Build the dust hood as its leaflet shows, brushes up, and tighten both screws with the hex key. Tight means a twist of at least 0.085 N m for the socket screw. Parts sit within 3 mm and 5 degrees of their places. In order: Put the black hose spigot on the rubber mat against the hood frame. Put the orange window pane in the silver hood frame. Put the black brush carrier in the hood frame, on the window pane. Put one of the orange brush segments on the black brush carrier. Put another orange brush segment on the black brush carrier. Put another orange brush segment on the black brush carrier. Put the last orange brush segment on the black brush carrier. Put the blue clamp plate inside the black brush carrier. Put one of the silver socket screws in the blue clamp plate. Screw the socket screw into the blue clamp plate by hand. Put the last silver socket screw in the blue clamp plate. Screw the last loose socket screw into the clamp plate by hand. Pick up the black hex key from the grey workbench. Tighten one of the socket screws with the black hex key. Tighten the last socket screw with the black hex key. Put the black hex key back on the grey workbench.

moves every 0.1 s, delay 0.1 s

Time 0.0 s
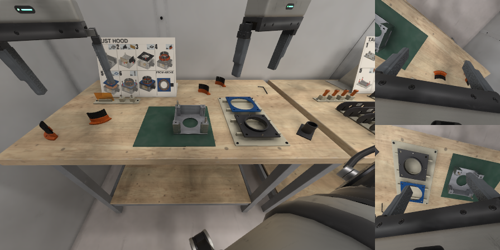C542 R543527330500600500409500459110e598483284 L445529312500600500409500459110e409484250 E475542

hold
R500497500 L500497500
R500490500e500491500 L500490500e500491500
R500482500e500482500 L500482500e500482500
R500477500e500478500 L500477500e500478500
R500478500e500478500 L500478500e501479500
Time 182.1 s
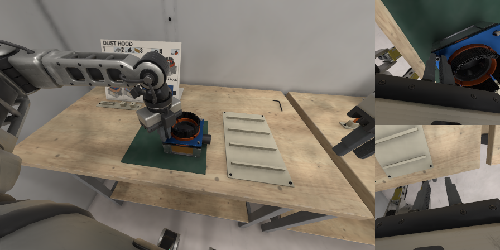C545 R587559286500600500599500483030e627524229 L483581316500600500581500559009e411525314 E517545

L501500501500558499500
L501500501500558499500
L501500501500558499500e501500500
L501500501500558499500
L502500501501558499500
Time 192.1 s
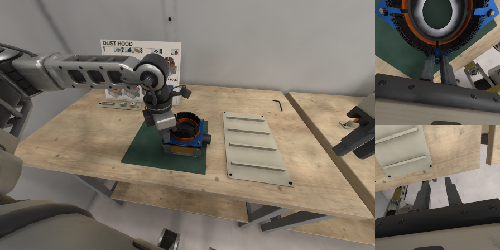C545 R587559286500600500599500483030e627524229 L483582316500600500549500413013e411527314 E517545

L500500499500442500500
L500500499500442500500
L500500500500442500500e501497500
L500500500500442500500
L500500500500443500500
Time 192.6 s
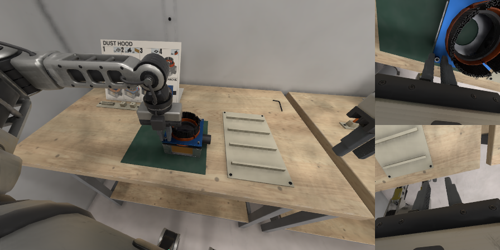C545 R587559286500600500599500483030e627524229 L483582316500600500599500514013e411525314 E517545

L500500500500443500500
L500500500500442500500e500497500
L500500500500450500500
L500500500500491500500
L500500500500534500495
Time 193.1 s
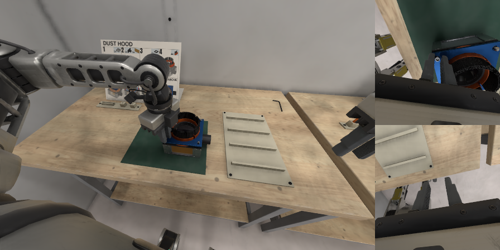C545 R587559286500600500599500483030e627524229 L483582316500600500546500589013e411525314 E517545

L500500500500554500500
L500500500500557500500e501500500
L500500501500558500500
L501500500500558500500
L501500501500557500500
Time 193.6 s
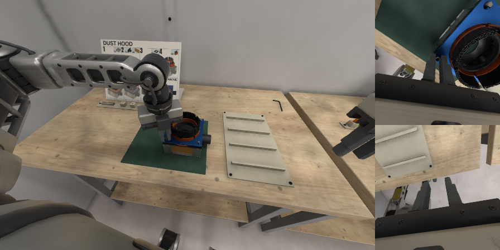C545 R587559286500600500599500483030e627524229 L483582316500600500600500509009e411526314 E517545

L501500501500558499500e499499499
L501500501500558499500
L502500501500558499500
L502500500500558500500
L502500500500557499500
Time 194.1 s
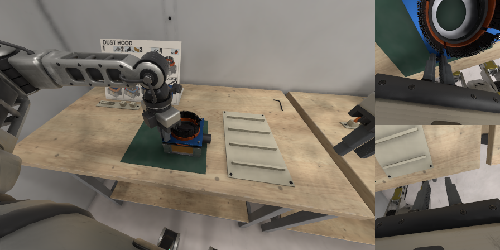C545 R587558286500600500599500483030e627523229 L483581316500600500554500416009e411526314 E517545

L502500500500557499500e500499500
L502500500500558499500
L501500500500558499500
L501500500500558499500
L501500500500558500500
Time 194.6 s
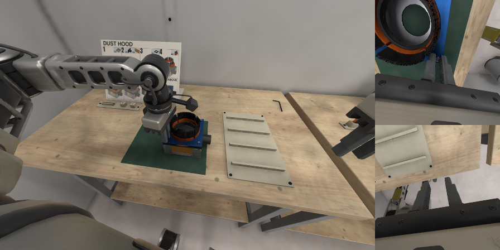C545 R587559286500600500599500483030e627524229 L483582316500600500460500408009e411527314 E517545

L501500500500557500500e500498500
L501500500500557500500
L501500500500558500500
L501500500500558500500
L501500500500558499500e500501500
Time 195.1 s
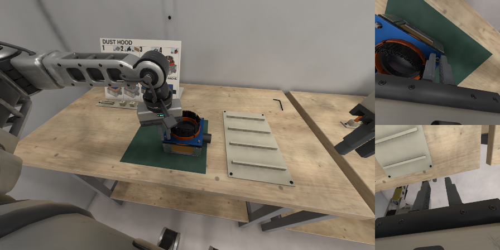C545 R587558286500600500599500483030e627523229 L483581316500600500400500503009e411527314 E517545

L501500499500558499500
L501500499500557500500
L501500500500557500500
L500500500499554500500e501499500
L500500500500534500500
